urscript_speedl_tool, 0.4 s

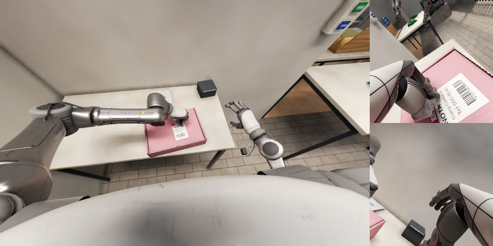R 228 512 356, -28 67 69, -25 -75 62, 81, tips 11 2 134, 25 99 135, 7 99 135, -12 100 132. L -21 634 374, 0 100 0, -97 0 -25, 0, tips 17 -41 131, 25 -52 135, 6 -52 134, -11 -56 131. Base. Camera 723, 0 86 51, 100 0 0

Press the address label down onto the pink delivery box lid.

speedl(in_tool([0.000, 0.000, 0.000, 0.00, 0.00, 0.00]), a=5) # right
rq_move(56) # right
set_thumb([0.000, 0.000, 0.000]) # right
set_index([0.000, 0.000, 0.000]) # right
set_middle([0.000, 0.000, 0.000]) # right
set_ring([0.000, 0.000, 0.000]) # right
speedl(in_tool([0.043, -0.002, 0.000, 0.00, 0.00, 0.00]), a=5) # left
rq_move(255) # left
set_thumb([0.009, -0.042, -0.017]) # left
set_index([-0.006, 0.025, -0.011]) # left
set_middle([0.000, 0.013, -0.007]) # left
set_ring([0.000, 0.000, 0.000]) # left
set_base([0.000, 0.000, 0.000])
